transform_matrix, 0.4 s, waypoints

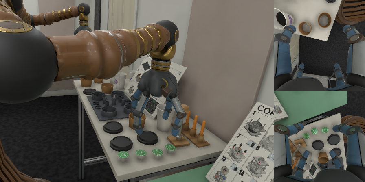R 544 -458 143, 0 0 -100, -43 90 0, 135, tips 0 -82 179, 73 0 179, 0 73 179, -73 0 179. L 483 479 217, 0 0 -100, -51 -86 0, 195, tips 0 110 179, 110 0 179, 0 -110 179, -110 0 179. Base. Camera 222 -972 453, 41 85 -33, 91 -41 9
right matrix: -0.902 -0.431 0.002 0.544 -0.431 0.902 -0.005 -0.458 0.001 -0.005 -1.000 0.143; gripper: 0.135; thumb: 0.000 -0.082 0.179; index: 0.073 0.000 0.179; middle: 0.000 0.073 0.179; ring: -0.073 0.000 0.179
left matrix: 0.861 -0.509 0.001 0.483 -0.509 -0.861 -0.004 0.479 0.003 0.003 -1.000 0.217; gripper: 0.195; thumb: 0.000 0.110 0.179; index: 0.110 0.000 0.179; middle: 0.000 -0.110 0.179; ring: -0.110 0.000 0.179
base: 0.000 0.000 0.000

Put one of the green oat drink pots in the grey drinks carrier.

right matrix: -0.821 -0.571 0.001 0.515 -0.571 0.821 -0.005 -0.456 0.002 -0.004 -1.000 0.082; gripper: 0.103; thumb: 0.000 -0.066 0.179; index: 0.053 0.000 0.179; middle: 0.000 0.053 0.179; ring: -0.054 0.000 0.179
left matrix: 0.861 -0.509 0.007 0.483 -0.509 -0.861 0.002 0.479 0.005 -0.005 -1.000 0.217
base: 0.000 0.000 0.001
